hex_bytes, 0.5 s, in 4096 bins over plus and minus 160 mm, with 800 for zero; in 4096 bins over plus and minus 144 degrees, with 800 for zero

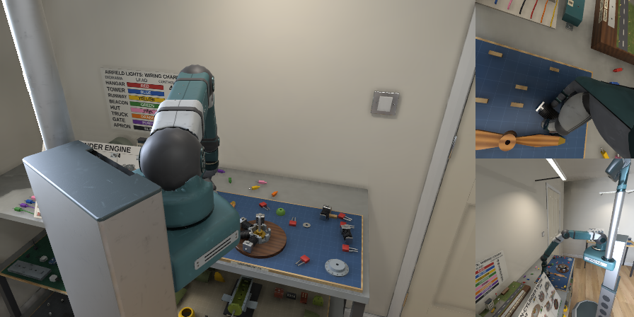R -95 756 1090, 40 80 -45, -53 60 60, 19, tips 15 23 124, 15 69 125, 6 44 74. Base. Camera 794, 0 47 89, 100 1 0

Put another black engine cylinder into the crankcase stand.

80180D81F800800800E9E7FE88B7FE7F67BD803800800800800800800
